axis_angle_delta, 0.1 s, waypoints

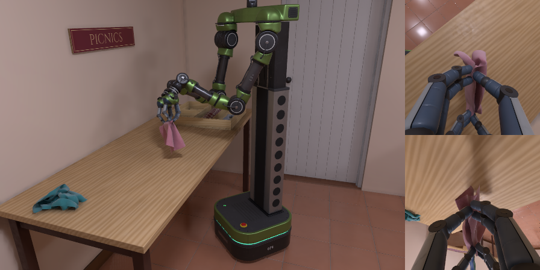R 585 -58 189, 14 39 -91, -99 0 -15, 0, tips 0 -8 145, 12 5 146, -12 4 147. L 580 53 233, 14 39 -91, 99 -5 13, 0, tips 0 9 144, 12 -8 145, -12 -6 146. Base. Camera 1087 1612 726, -38 -86 -34, -91 41 -3

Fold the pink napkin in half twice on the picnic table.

right position: -0.7 1.3 -2.3; rotation: -0.27 0.72 0.63 0.9; thumb: 0.0 1.5 -0.8; index: 0.0 -1.1 -0.5; middle: 0.0 -1.3 -0.6
left position: -1.1 1.4 -2.7; rotation: -0.15 -0.95 0.28 1.8; thumb: 0.0 -1.2 -0.5; index: 0.0 0.8 -0.3; middle: 0.0 1.1 -0.5
base: 0.0 0.0 0.0
